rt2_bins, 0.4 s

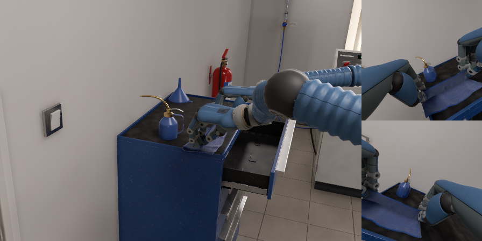R 769 -537 204, 42 13 -90, 91 -10 41, 0, tips 27 64 199, 36 87 201, 7 81 200, -22 81 194. L 772 -315 211, 38 -26 -89, -91 9 -42, 0, tips 26 -63 198, 37 -85 201, 7 -80 198, -22 -81 194. Camera 411 1042 840, 30 -88 -37, -94 -33 4

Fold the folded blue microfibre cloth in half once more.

0 116 129 112 126 122 129 255 128 128 128 128 128 128 128 128 128 128 128 128 112 127 114 128 122 132 255 128 128 128 128 128 128 128 128 128 128 128 128
